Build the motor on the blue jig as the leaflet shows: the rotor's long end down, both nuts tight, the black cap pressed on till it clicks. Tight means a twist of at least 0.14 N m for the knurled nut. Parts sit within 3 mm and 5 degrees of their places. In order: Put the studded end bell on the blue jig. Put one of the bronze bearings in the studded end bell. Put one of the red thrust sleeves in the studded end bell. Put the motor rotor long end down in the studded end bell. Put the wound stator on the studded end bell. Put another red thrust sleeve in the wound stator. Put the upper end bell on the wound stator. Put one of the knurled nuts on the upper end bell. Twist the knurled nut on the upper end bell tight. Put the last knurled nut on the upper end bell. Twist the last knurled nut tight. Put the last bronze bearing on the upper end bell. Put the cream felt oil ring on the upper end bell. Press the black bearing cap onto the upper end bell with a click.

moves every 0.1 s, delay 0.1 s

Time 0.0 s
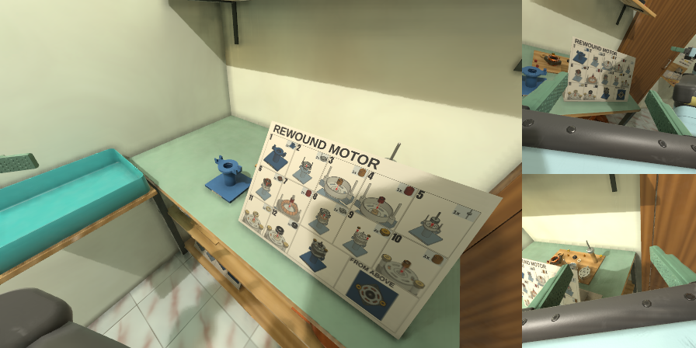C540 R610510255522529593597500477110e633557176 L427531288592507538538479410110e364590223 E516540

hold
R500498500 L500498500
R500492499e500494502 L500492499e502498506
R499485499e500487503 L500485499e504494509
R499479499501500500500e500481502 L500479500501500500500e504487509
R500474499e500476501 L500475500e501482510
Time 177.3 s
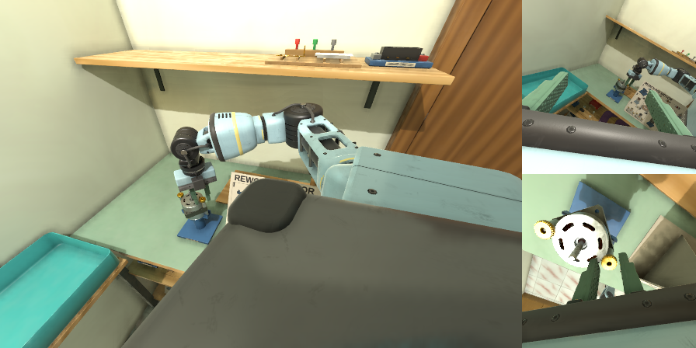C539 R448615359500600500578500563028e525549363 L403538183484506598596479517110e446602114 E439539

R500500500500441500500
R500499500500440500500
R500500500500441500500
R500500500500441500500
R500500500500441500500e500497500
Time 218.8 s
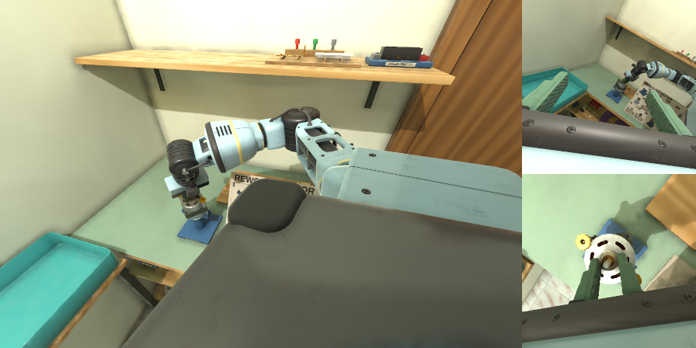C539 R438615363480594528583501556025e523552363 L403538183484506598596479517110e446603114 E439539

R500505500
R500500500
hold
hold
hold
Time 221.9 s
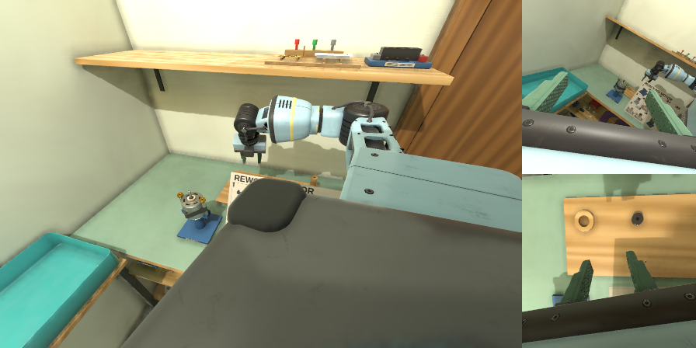C539 R493607407504594535599500487048e562547358 L402539183484506598596479517110e446603115 E439539

R535530528501513499500
R532534526500511499500
R528538522500510500500
R522542517501508500500
R515544512501506500500
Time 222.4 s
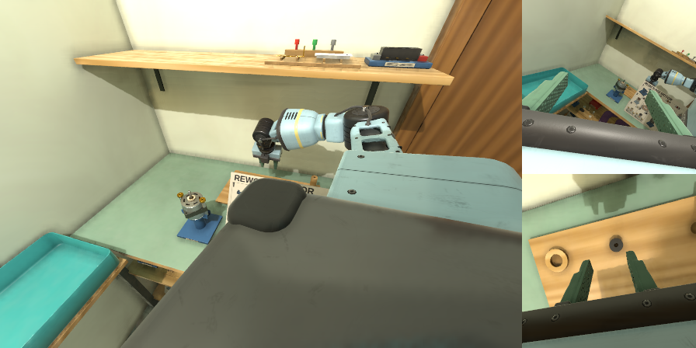C539 R509627420512593534594500467048e562550358 L402539183484506598596479517110e446603115 E439539

R508539507500504500500
R503530503500503500500
R500516500
hold
hold
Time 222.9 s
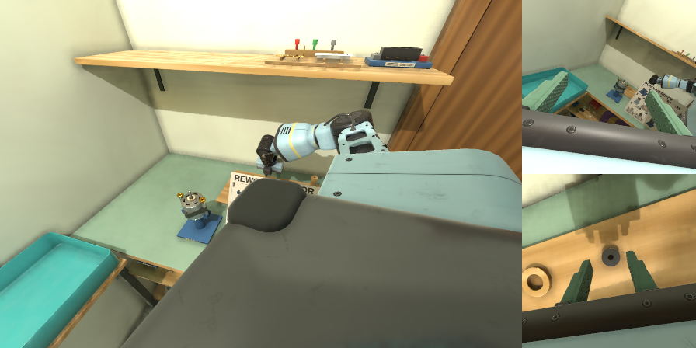C539 R512640422514593533593500463048e557553360 L403539183484506598596479517110e446603114 E439539

hold
R500510501
R500519501e490504503
R500523501e488504503
R499520501
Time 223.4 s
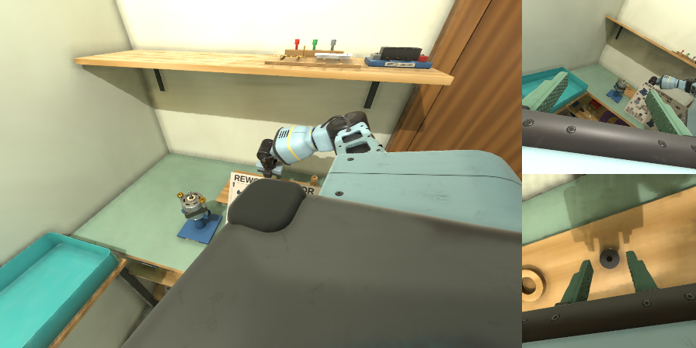C539 R512646422514593533593500463048e554554360 L403538183484506598596479517110e446603114 E439539

R500518500
R500514499
R500507499
hold
hold
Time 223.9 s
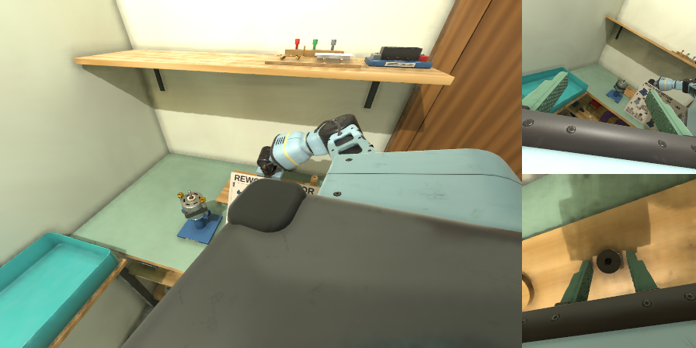C539 R512652422514593533593500463048e551557361 L403538183484506598596479517110e446603114 E439539

R500500500500500500474
hold
hold
hold
R500498500
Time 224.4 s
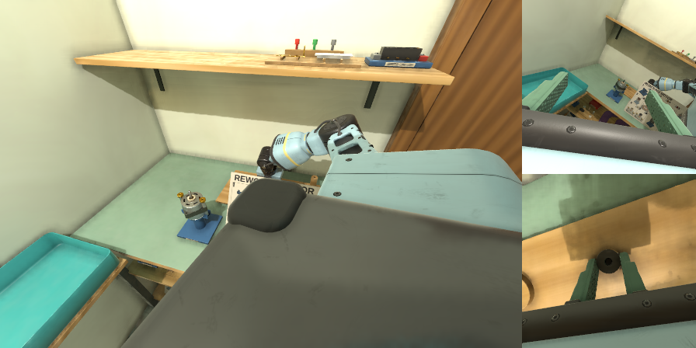C539 R512652422514593533593500463032e551557361 L403538183484506598596479517110e446603114 E439539

R500488500
R500475500
R498463498500498500500
R494455496500496500500
R487453491500494500500
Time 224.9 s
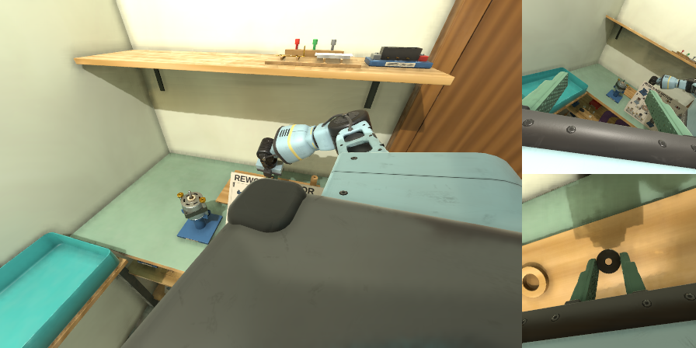C539 R510637421512593534594500466031e558552359 L403538183484506598596479517110e446603114 E439539

R481456485500493500500
R476460480500491500500
R473463477500490500500
R469467474499490500500
R467470473499489500500
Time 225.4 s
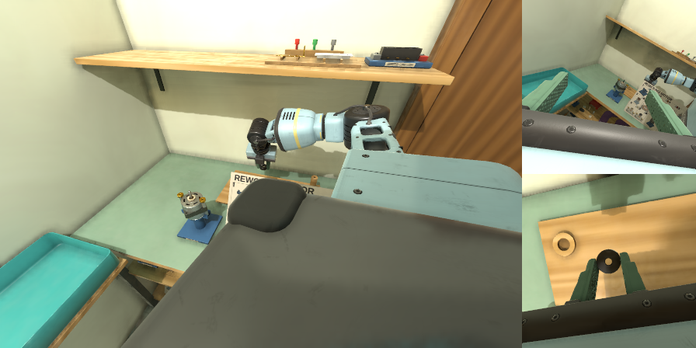C539 R497616410506593536598500482031e562548358 L403538183484506598596479517110e446603114 E439539

R465472472500487500500
R464474472500487500500
R463477471500487500500
R462479470499486499500
R462480470500486499500e479494506
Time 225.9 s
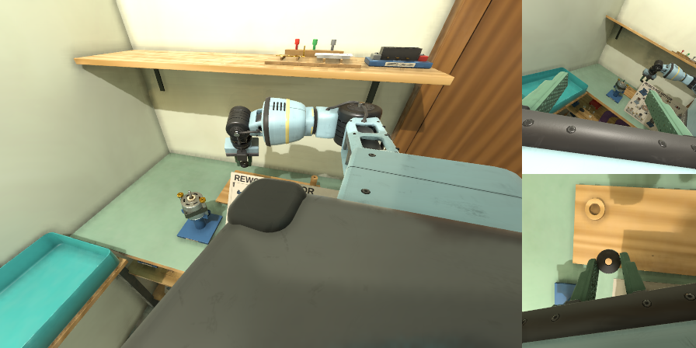C539 R478602395498593536600500506031e555547361 L403538183484506598596479517110e446603114 E439539

R461481469500486500500
R461483468500485501500
R461487467499485500500
R460489468500485500500
R459493468500486500500
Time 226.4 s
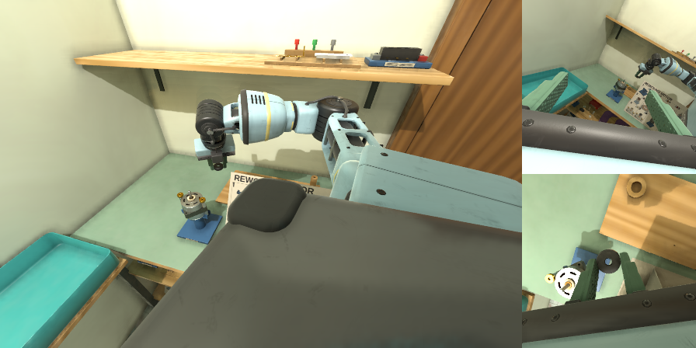C539 R456594378488593534594500533031e540545363 L402539183484506598596479517110e446603115 E439539

R461499469500486500500e468496502
R464504471500487500500
R472510477499490500500
R480515483499492501500
R489520491500494501500
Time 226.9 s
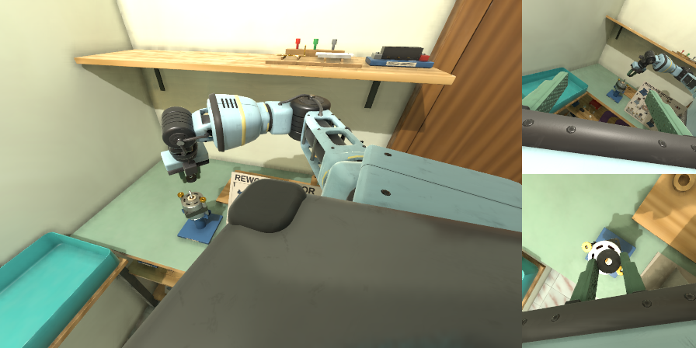C539 R440597364481593530585500552031e526545364 L403538183484506598596479517110e446602114 E439539

R494520495500496500500
R497513498500498500500
hold
hold
R501500500
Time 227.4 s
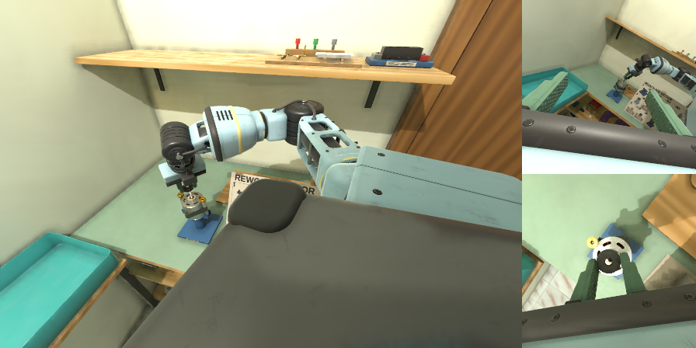C539 R438602362480593530583500556031e524547363 L403538183484506598596479517110e446602114 E439539

hold
hold
R500501500
R500504501
R501506501
R501506500
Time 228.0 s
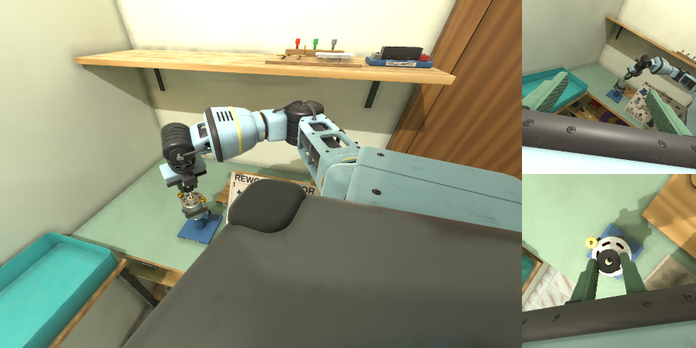C539 R438604363480593530583500556031e525548363 L403538183484506598596479517110e446602114 E439539

R500506500
R499506500
R500506500
R500506500
R500506500
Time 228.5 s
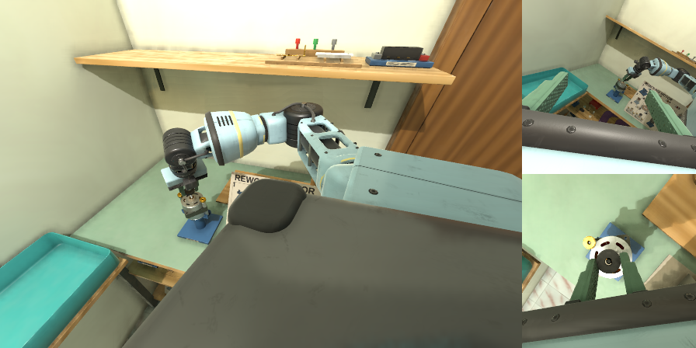C539 R438607363480593530583500556031e524549363 L403538183484506598596479517110e446602114 E439539

R500506500
R500506500
R500506500
R500505500
R500505500
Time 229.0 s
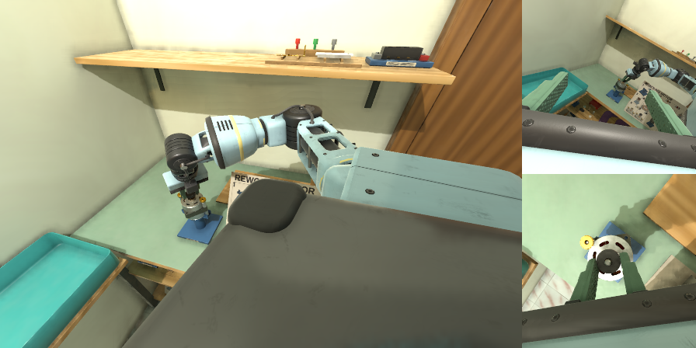C539 R438610363480593530583500556031e524550363 L403538183484506598596479517110e446602114 E439539

R500506500
hold
R500502500
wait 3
R500501500
R500504500
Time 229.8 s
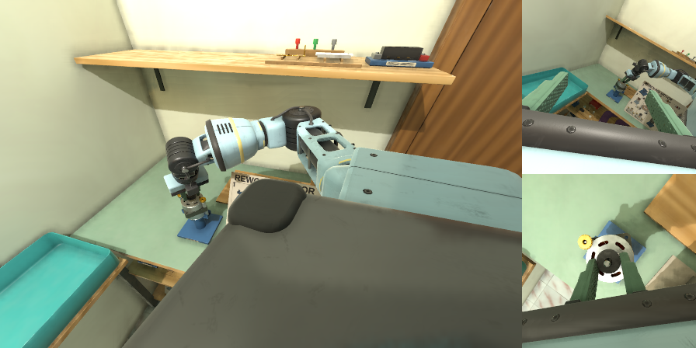C539 R438612363480593530583500556031e524551363 L403538183484506598596479517110e446602114 E439539

R500506500
R500506500
R500506500
R500506500
R500507500
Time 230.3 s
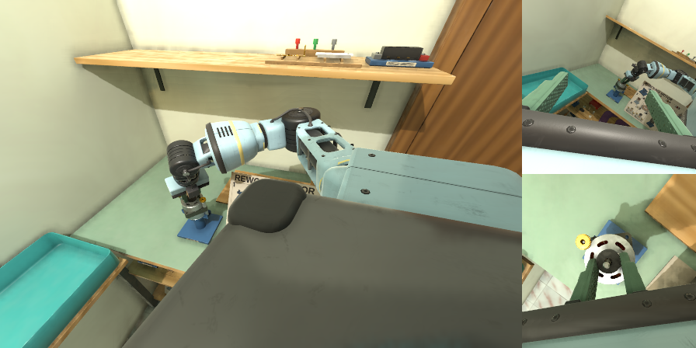C539 R438614363480593530583500556031e524552363 L403538183484506598596479517110e446602114 E439539

R500509500
R500511500
R500513500
R500515500
hold
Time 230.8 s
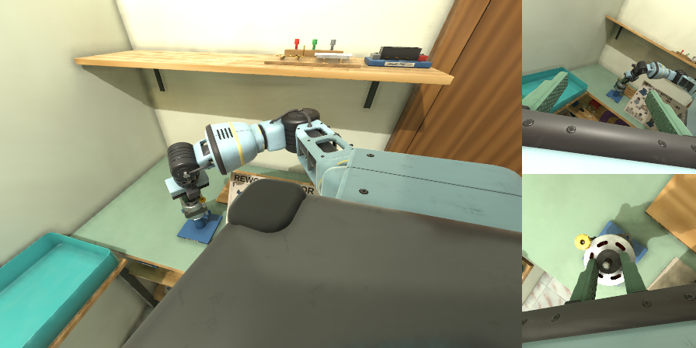C539 R438615363479593531583500556032e523553364 L403538183484506598596479517110e445603115 E439539

R500515500
hold
R499501501499500500500 L498500502
R500501501499500499500
hold
hold
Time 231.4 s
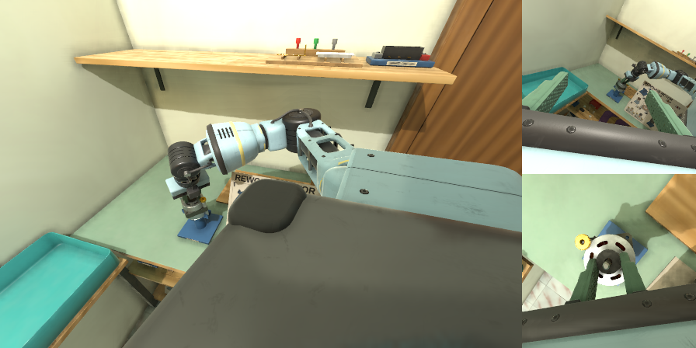C539 R438615363479593530583500556031e524552363 L403538183484506598596479517110e446602114 E439539

hold
hold
R500502500500501500514
R500502500499501500509
hold
hold
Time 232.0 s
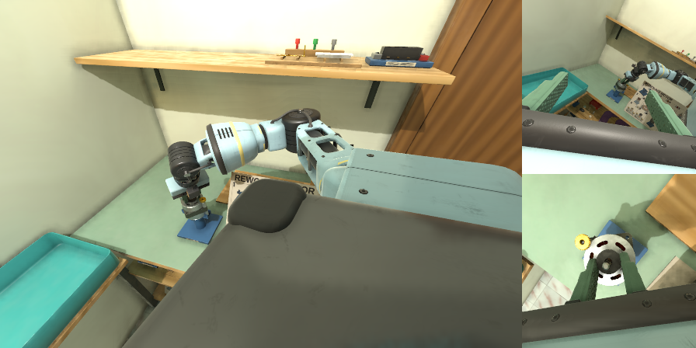C539 R438615363479593530583501556031e524552363 L403538183484506598596479517110e446602114 E439539

hold
hold
R501498500500500499500
R501488500
R500476500
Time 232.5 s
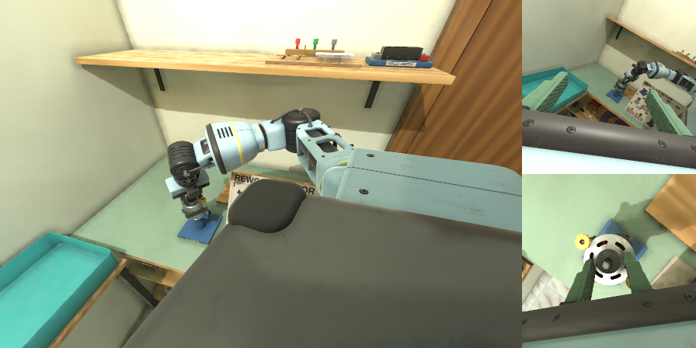C539 R438613363480593530583500556040e524552363 L403538183484506598596479517110e446602114 E439539

R501468499500499500500
R505466496500498500500
R511471490500495500500
R519478483500492500500
R529482476500488500500
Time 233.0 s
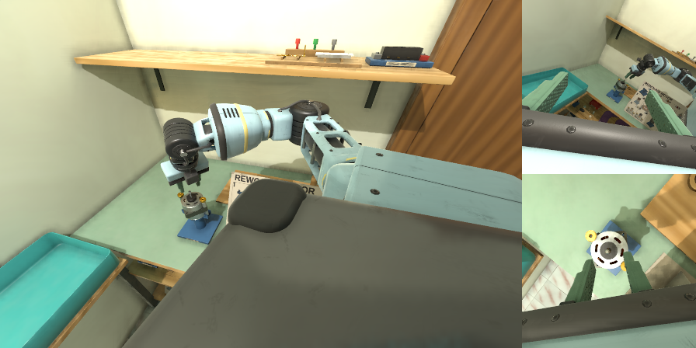C539 R443597359477593529579500562040e530547364 L403538183484506598596479517110e446602114 E439539

R534484472500486500500
R529485476500488500500e528492498
R519489483499491499500
R509495492
R502500497
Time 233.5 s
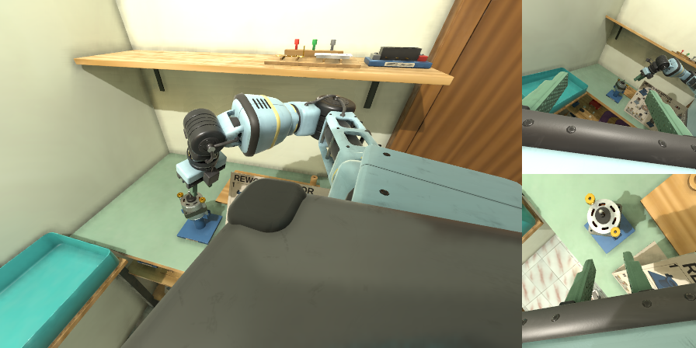C539 R455591348473593524566500575040e542544363 L403539183484506598596479517110e446603115 E439539

R500500500500500500500
hold
hold
hold
hold
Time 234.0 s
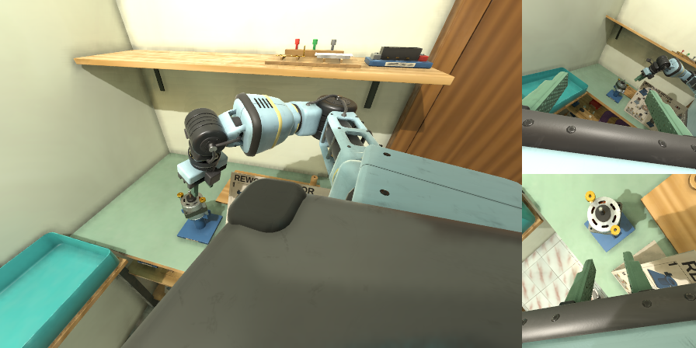C539 R455591348473593524566500575040e542544363 L403539183484506598596479517110e446603114 E439539

hold
hold
hold
hold
hold
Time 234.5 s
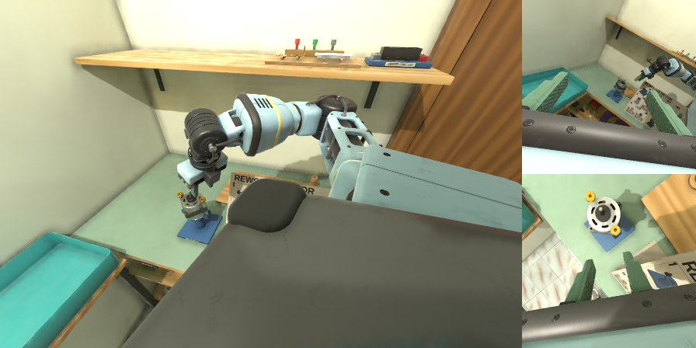C539 R455591348473593524566500575040e542544363 L403539183484506598596479517110e446603114 E439539

done
